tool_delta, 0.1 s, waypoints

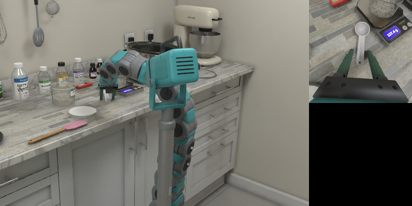R -207 613 1806, -14 77 63, 98 0 21, 44. Camera 1528, 1 33 94, 100 -2 0

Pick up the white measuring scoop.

R501500500500500499460
